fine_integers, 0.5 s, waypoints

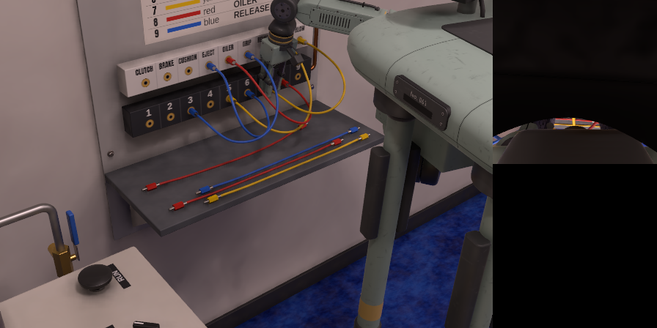R 800 57 937, 21 6 -98, 32 -95 1, 31. Base. Camera -605 657 1637, 80 -30 -53, -35 -94 -1
79962,5728,93703,-30540,-5030,-3393,3060,0,0,0

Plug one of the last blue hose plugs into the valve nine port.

75730,2361,108626,-30672,-4856,-3036,3058,21,5,3
